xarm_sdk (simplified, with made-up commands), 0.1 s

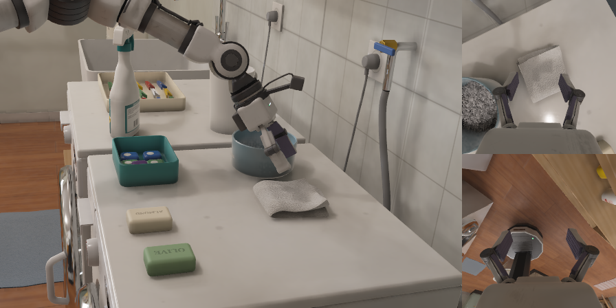R 678 -247 11, 0 0 -100, 0 -100 0, 96. L 583 769 86, 57 13 -81, 25 -97 2, 74. Camera 948 -196 502, -42 83 -37, 88 47 6
right.set_servo_cartesian([678.1, -247.1, 10.5, 180.0, 0.1, 0.0])
right.set_gripper_position(850)
left.set_servo_cartesian([583.3, 768.6, 86.0, 178.3, -35.8, 15.4])
left.set_gripper_position(659)

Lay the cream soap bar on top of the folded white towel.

right.set_servo_cartesian([679.0, -247.5, 9.6, 180.0, 0.1, 0.0])
left.set_servo_cartesian([558.6, 729.6, 97.0, 177.0, -28.3, 22.6])
